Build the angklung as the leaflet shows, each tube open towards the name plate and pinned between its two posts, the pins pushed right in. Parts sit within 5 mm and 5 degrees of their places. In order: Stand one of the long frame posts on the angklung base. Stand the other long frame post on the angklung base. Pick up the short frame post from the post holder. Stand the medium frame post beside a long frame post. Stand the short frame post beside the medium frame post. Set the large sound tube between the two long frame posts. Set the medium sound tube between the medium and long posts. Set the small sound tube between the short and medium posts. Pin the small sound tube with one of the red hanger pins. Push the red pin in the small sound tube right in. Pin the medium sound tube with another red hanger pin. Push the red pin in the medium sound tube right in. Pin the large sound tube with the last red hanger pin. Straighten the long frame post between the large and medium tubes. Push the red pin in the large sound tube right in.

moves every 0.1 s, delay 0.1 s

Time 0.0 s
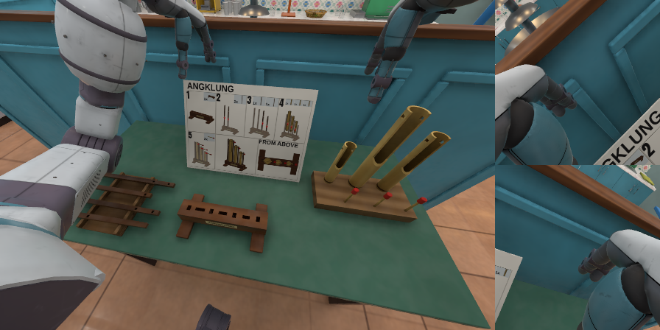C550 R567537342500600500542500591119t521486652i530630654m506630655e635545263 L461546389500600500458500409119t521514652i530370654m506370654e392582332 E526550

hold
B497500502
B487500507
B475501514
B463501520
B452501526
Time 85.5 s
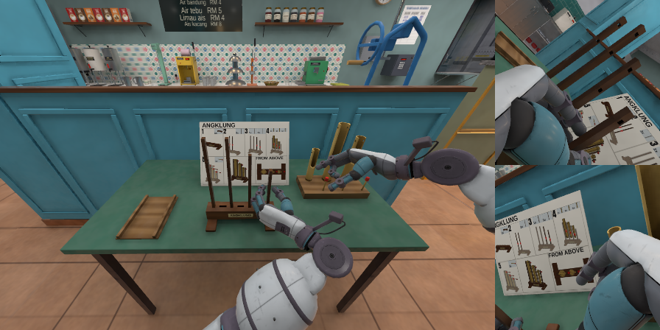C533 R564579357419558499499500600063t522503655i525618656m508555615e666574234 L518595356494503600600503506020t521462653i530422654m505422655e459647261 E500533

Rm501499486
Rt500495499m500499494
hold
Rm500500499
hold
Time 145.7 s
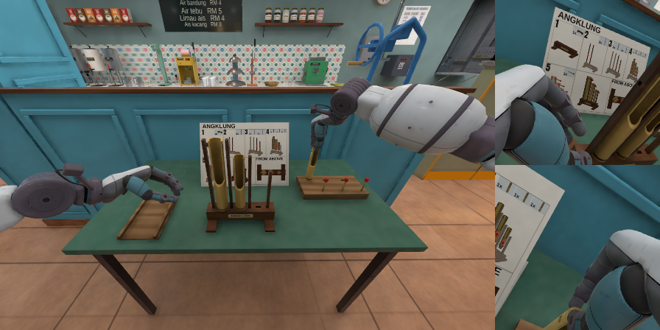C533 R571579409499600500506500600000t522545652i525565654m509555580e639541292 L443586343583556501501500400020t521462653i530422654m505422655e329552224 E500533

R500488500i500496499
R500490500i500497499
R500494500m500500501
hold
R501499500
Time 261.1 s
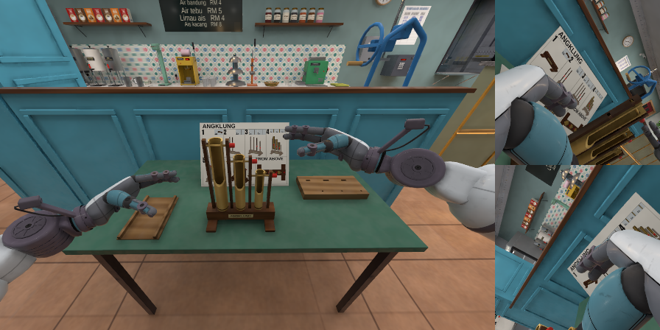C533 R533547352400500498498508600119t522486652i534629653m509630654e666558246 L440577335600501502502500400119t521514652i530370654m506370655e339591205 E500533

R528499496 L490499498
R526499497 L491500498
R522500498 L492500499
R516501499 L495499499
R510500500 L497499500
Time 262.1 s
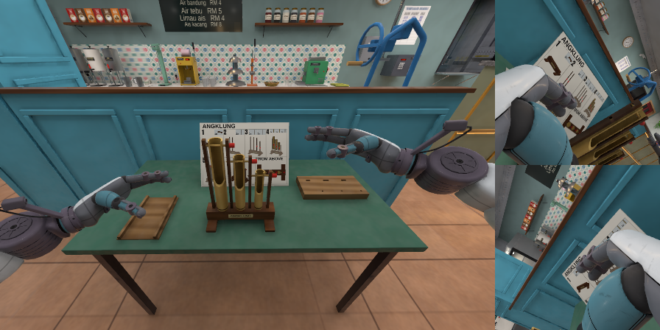C533 R549547350400500498498508600119t522486652i534630653m509630654e669562233 L434577334600501502502500400119t521514652i530370654m506370655e339592201 E500533

hold
hold
hold
hold
hold
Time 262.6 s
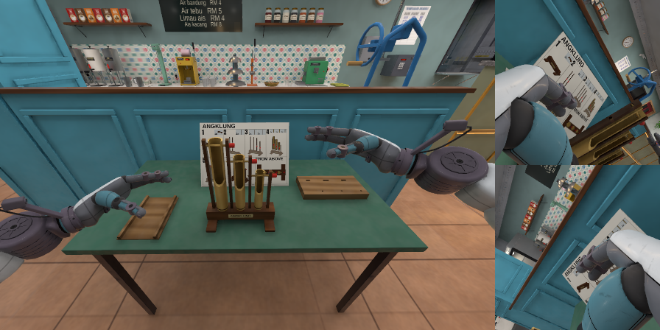C533 R549547350400500498498508600119t522486652i534630653m509630654e669562233 L434577334600501502502500400119t521514652i530370654m506370655e339592201 E500533

done
